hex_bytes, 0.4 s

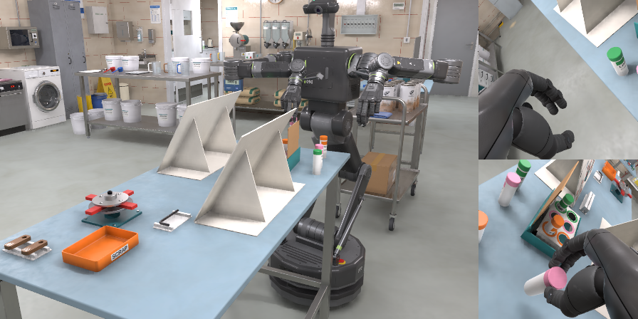R 230 371 1773, 0 100 0, -38 0 -93, 23, tips 15 29 124, 25 66 125, 6 67 125, -10 41 57, -21 41 52. L 454 328 1506, 0 100 0, 52 0 85, 31, tips 15 -24 124, 24 -70 125, 6 -69 125, -10 -40 66, -21 -39 60. Base. Camera 1380, 0 30 95, 100 1 0

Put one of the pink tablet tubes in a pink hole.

823A45666800800800EB28007F080180281380C7FD80E8007F480C7F57FC80C7F6800800800800800800AF8800800800800800800800800800800800800800800800800800800
